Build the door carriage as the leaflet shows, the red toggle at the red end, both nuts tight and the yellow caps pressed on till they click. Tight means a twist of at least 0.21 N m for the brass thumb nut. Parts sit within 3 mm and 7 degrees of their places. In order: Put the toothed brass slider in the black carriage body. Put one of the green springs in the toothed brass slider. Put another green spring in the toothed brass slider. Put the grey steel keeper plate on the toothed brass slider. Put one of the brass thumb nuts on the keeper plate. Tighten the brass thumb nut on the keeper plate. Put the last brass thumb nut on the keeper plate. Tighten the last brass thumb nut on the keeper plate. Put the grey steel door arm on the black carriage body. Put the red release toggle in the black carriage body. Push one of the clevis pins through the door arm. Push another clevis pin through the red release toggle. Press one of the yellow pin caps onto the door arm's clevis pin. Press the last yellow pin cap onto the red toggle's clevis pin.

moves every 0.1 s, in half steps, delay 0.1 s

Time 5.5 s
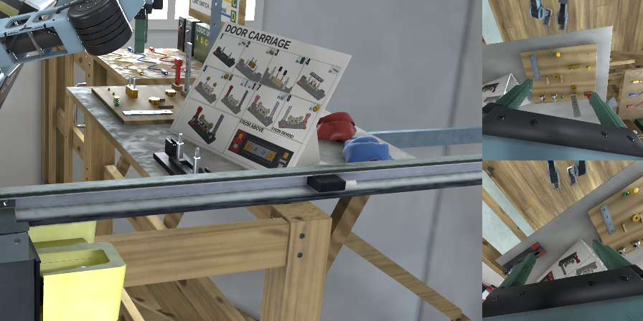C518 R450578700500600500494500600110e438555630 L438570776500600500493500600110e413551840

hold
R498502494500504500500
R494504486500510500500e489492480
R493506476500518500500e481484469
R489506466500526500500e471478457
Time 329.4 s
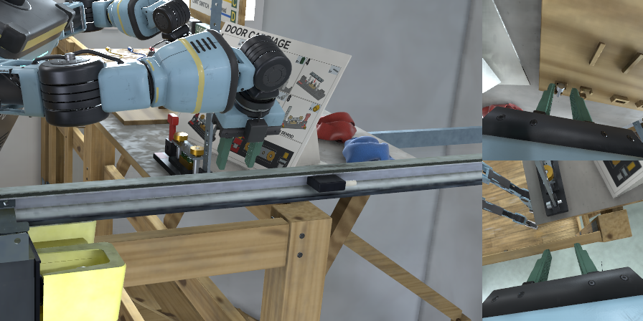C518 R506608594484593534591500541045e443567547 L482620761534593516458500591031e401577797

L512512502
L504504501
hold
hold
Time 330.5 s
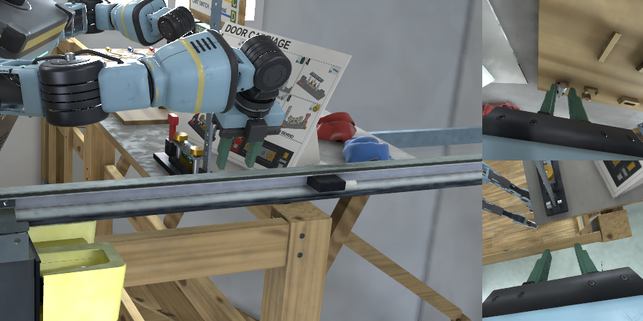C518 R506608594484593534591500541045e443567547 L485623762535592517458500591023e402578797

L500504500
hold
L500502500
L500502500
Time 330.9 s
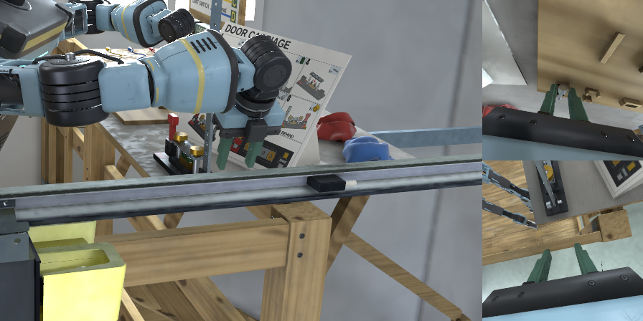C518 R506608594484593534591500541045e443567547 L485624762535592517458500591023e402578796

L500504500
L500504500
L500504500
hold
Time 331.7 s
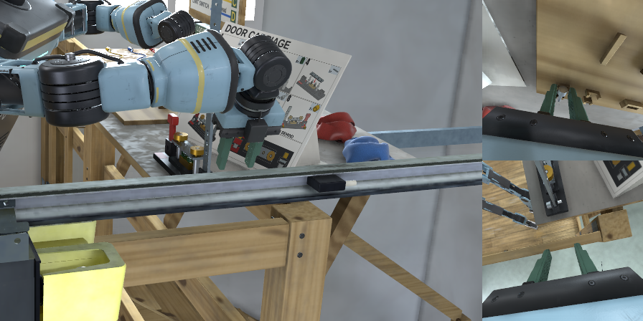C518 R506608594484593534591500541045e443567547 L485625762535592517458500591023e402578796

hold
L500500500
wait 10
L500500500500500500497
hold
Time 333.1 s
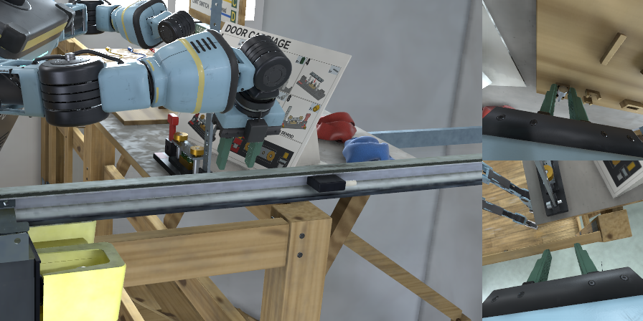C518 R506608594484593534591500541045e443567547 L485625762535592517458500591023e402578796

L500500500500500500497
hold
L500500500500500500497
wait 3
L496500499
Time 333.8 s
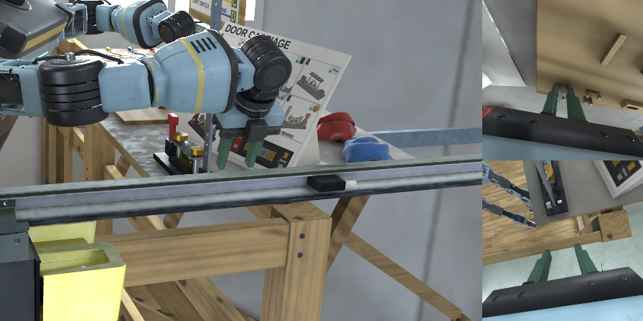C518 R506608594484593534591500541045e443567547 L485625762535592517458500591017e402578796

L494500498
L492500497
L494500498
L496500499
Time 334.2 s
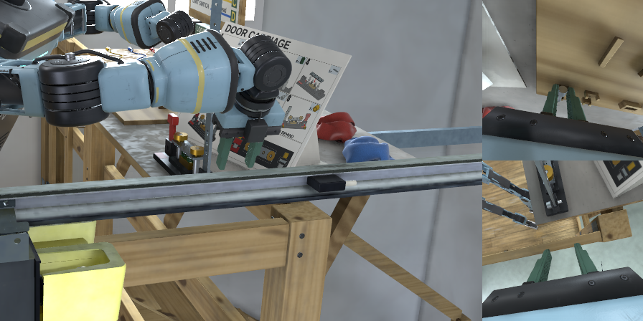C518 R506608594484593534591500541045e443567547 L484625761535592517458500591017e401578797

hold
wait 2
L500500500500500500504
hold
hold
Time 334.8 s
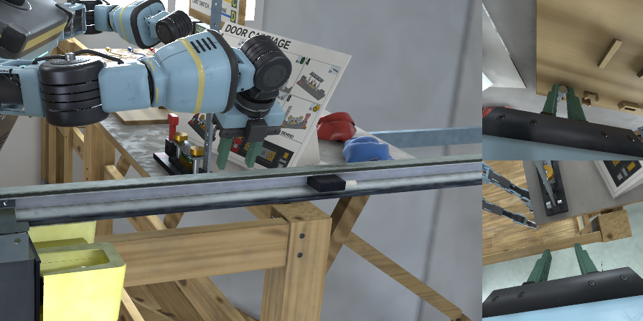C518 R506608594484593534591500541045e443567547 L484625761535592517458500591020e401578797

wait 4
L501502498
L501504498
hold
L498502499
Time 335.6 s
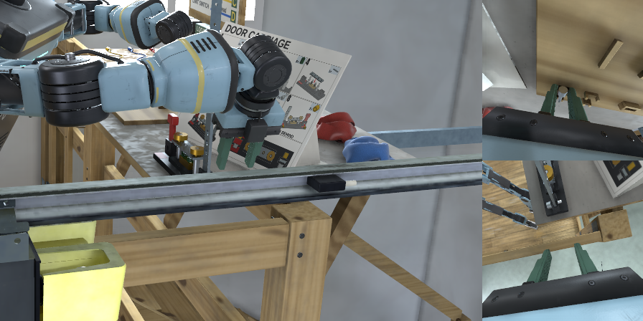C518 R506608594484593534591500541045e443567547 L484625761535592517458500591021e401578797

L498502499
L500502500
L500504500
hold
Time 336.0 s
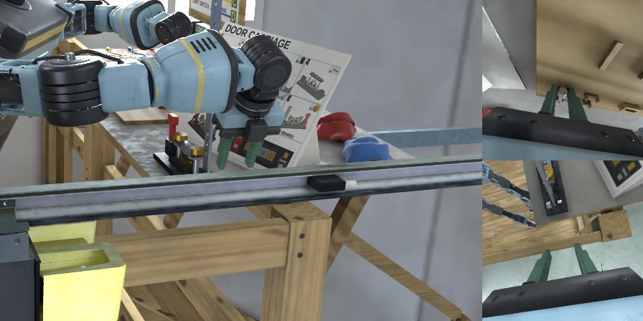C518 R506608594484593534591500541045e443567547 L483626761536592517458500591021e401578797

L500504500
L500500500
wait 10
L500500500500500500479
hold
hold
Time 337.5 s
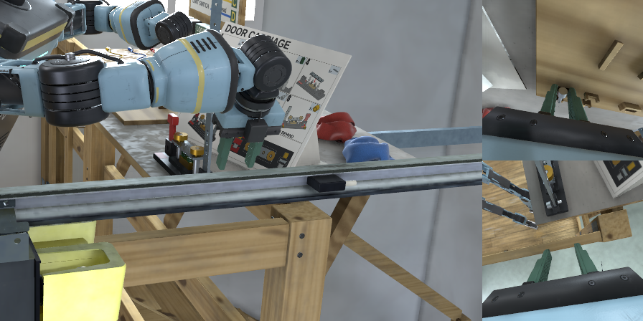C518 R506608594484593534591500541045e443567547 L483626761535592517458500591017e401578797

hold
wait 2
L497486497
L490470492499500502500
L476460483497502508500
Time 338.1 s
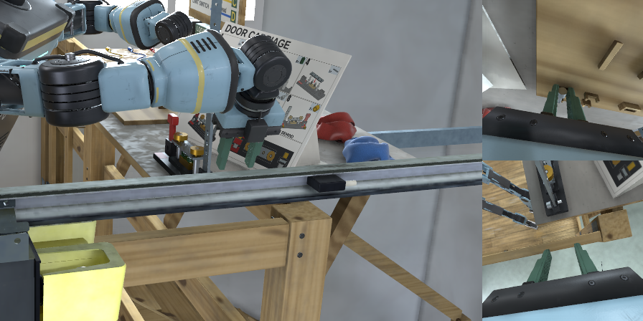C518 R506608594484593534591500541045e443567547 L483624760535592516458500591017e401578797

L461460472493502513500
L442470459491504518500
L429482450491504525500
L421488442488504528500
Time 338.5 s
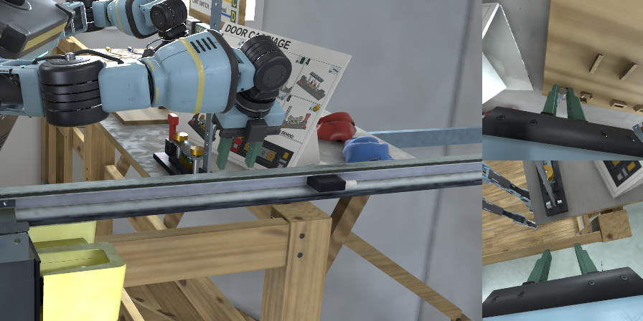C518 R506608594484593534591500541045e443567547 L473617753526596511460500592017e401577797

L420490438488504528500
L428492432490504524500
L443496427493504521500
L463498419495504513500
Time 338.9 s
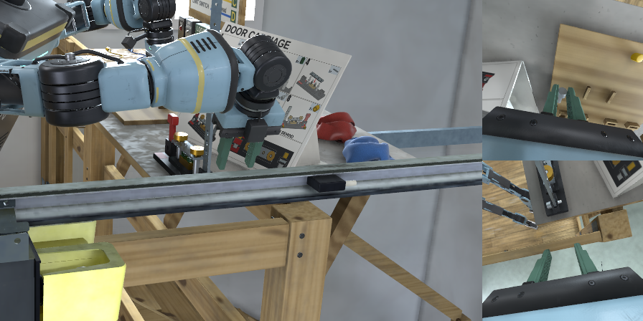C518 R506608594484593534591500541045e443567547 L459615741510599504463500593017e403576796

L479502414497504508500e570488476
L488502407
L493500404497502501500
L493502404498504499500
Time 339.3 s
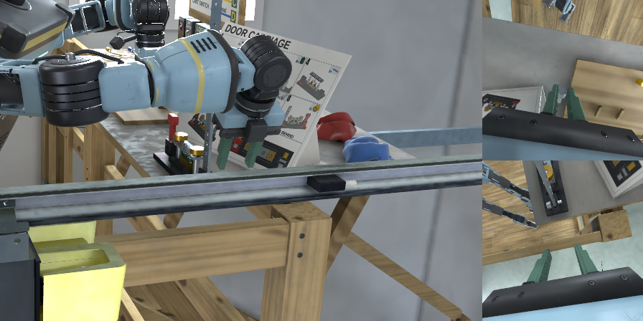C518 R506608594484593534591500541045e443567547 L453615720504600502465499594017e423574788

L493502404
L495502405501502498500
L496504408501502498500
L500506411501502492500e574486416
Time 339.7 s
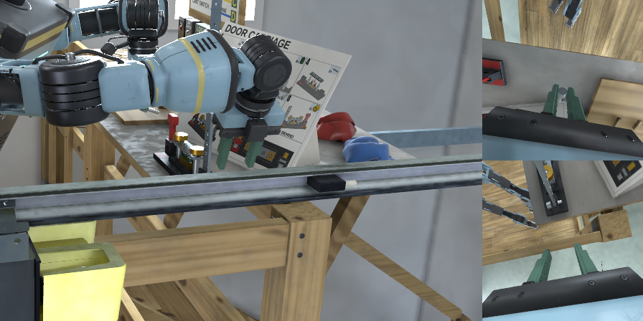C518 R506608594484593534591500541045e443567547 L452615703504600502467499594017e438572777

L504510410503498486500e570482410
L506510411506496483500
L508512410507496479500
L511516413508496477500
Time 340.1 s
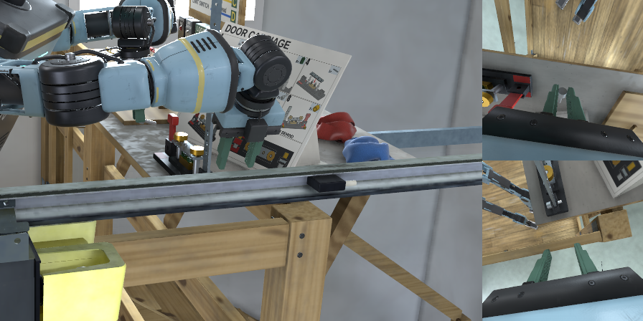C518 R506608594484593534591500541045e443567547 L453617681514599506466499594017e457569751

L514520418506494477500e538484392
L517524434505494479500e522474406
L519526452507494481500e512472424
L519524469505494485500e508488448
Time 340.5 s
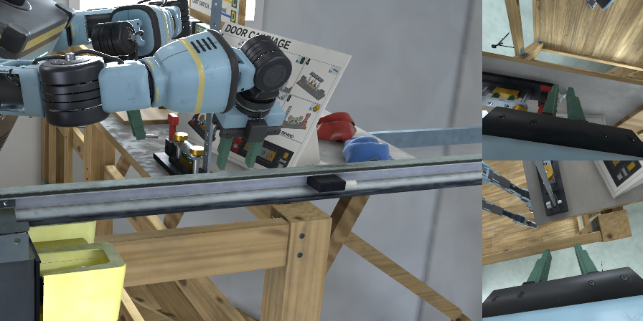C518 R506608594484593534591500541045e443567547 L456621666528595512462500592017e463565733

L515520480504494489500e505500461
L508512490502498494500
hold
hold
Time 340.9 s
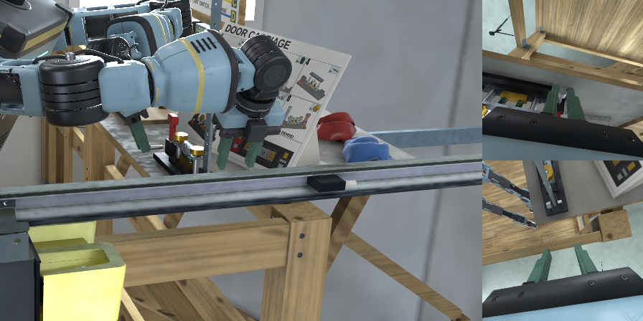C518 R506608594484593534591500541045e443567547 L459625661536592516459500591017e464564725

hold
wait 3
L502502501
L506504500
L508502501
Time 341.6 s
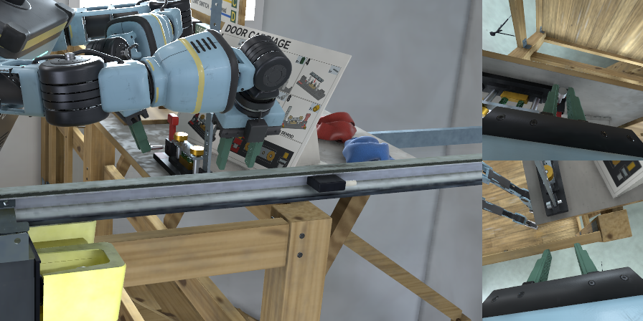C518 R506608594484593534591500541045e443567547 L459625661536592516459500591017e464564725

L506500500
L506500502
L506500502
L504500501
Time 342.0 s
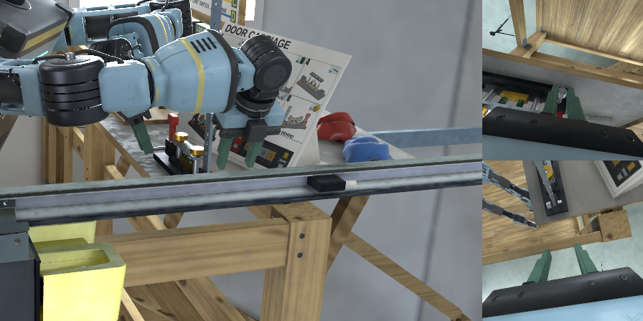C518 R506608594484593534591500541045e443567547 L460626661536592516459500591017e464565725

L502500501
hold
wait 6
L502498501
L504498501
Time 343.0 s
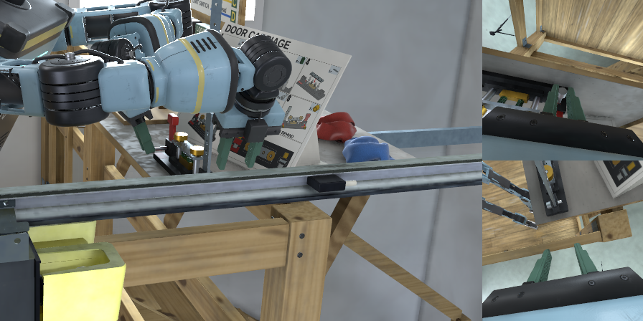C518 R506608594484593534591500541045e443567547 L461626661536592516459500591017e464565726

L506498502
L506500502
hold
L504500501
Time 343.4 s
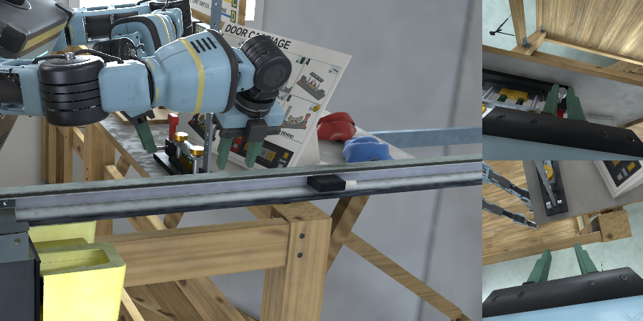C518 R506608594484593534591500541045e443567547 L462626662536592516459500591017e464565727

L506500502
L506500502
L506500502
L504500501
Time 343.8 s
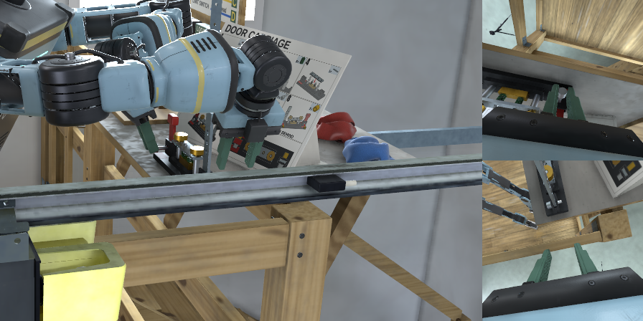C518 R506608594484593534591500541045e443567547 L463626662536592516459500591017e464565727

L504500501
L504500501
L504500501
L504500501
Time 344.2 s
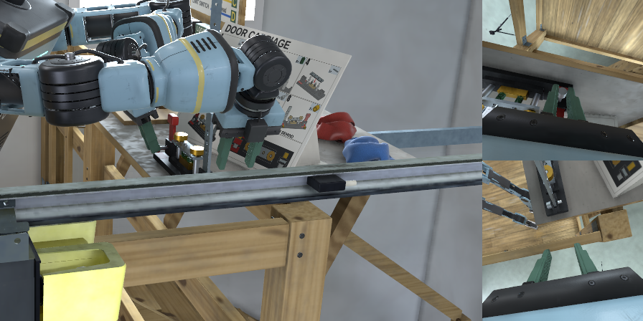C518 R506608594484593534591500541045e443567547 L464626663536592516459500591017e464565728

L506500502
L506500502
L506500502
L506500502
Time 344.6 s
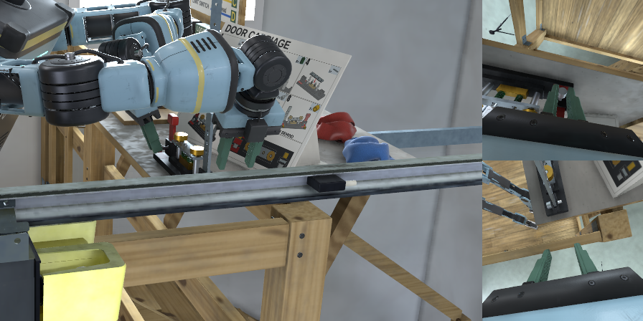C518 R506608594484593534591500541045e443567547 L465626663536592516459500591017e464565729

L506500502
L504500501
L504500501
L504500501
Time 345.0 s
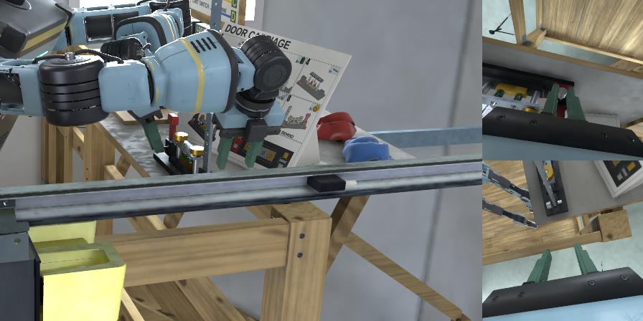C518 R506608594484593534591500541045e443567547 L466626664536592516459500591017e463565729

L504500501
L504500499
L506500500
L506500500
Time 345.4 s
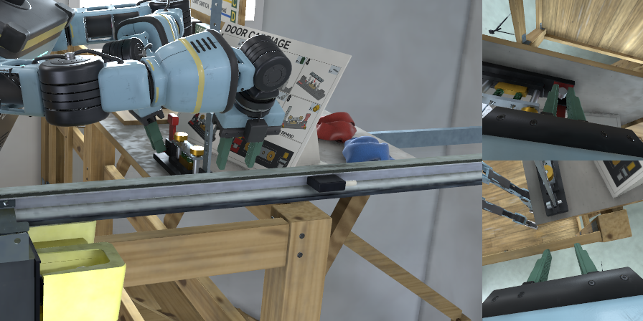C518 R506608594484593534591500541045e443567547 L467626664536592516459500591017e463565730

L506500500
L506500500
L506500500
L506500500
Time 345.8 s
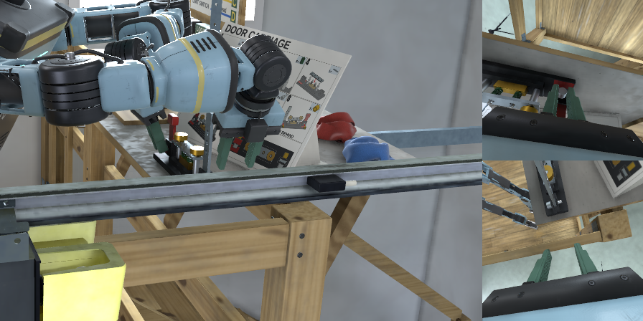C518 R506608594484593534591500541045e443567547 L468626664535592516459500591017e463565731

L506500500
hold
L504500499
L506500500
L500500500500500500500
L501500498
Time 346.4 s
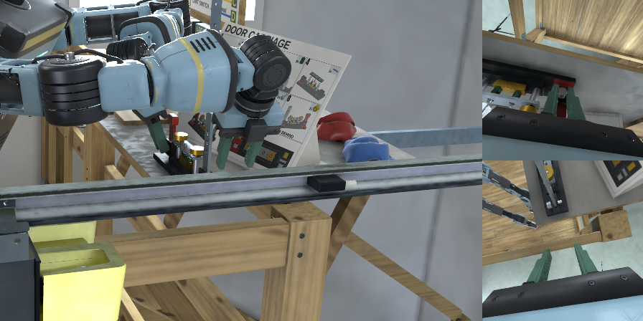C518 R505608594484593534591500541045e443567547 L468626665535592516459500591017e463565731

hold
hold
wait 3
L503500499499500497500
hold
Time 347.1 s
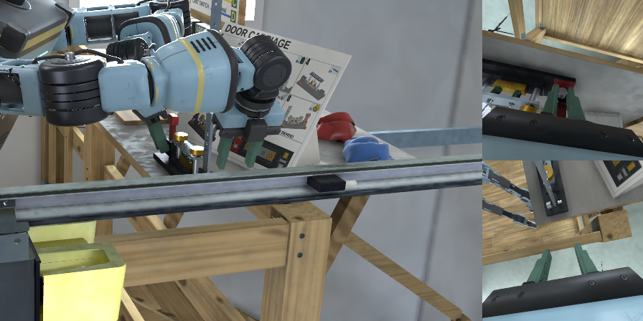C518 R506608594484593534591500541045e443567547 L468626665535592516459500591017e463565731

hold
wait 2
L503500499500500500515
hold
hold
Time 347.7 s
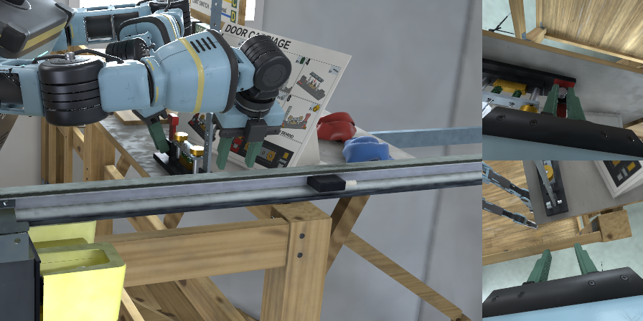C518 R506608594484593534591500541045e443567547 L468626665536592516459500591019e463565731

hold
hold
hold
L489498496
L476496490
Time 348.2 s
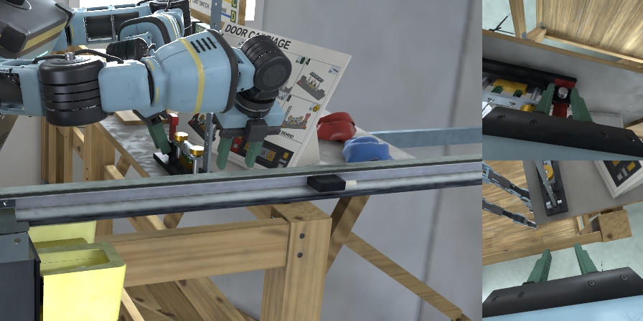C518 R506608594484593534591500541045e443567547 L468626664536592516459500591032e463565731

L467494486
L465494486
L468496489
L475496491
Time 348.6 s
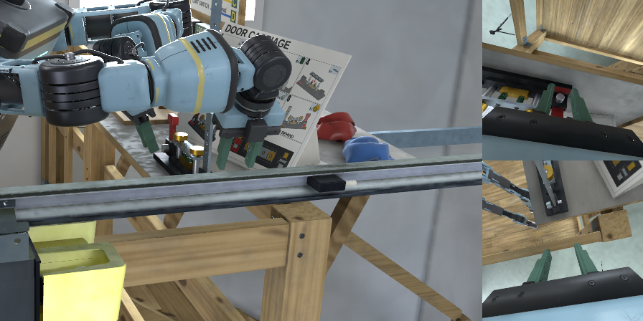C518 R506608594484593534591500541045e443567547 L461625662536592516459500591032e464565727

L486498497
hold
hold
hold
L496492505499504504500
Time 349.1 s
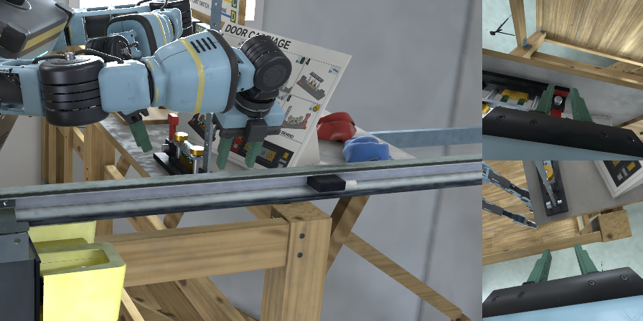C518 R506608594484593534591500541045e443567547 L459624661536592516459500591032e464565725

L492480512497510509500
L485468520495518515500
L479462529495522520500
L479462537495524520500
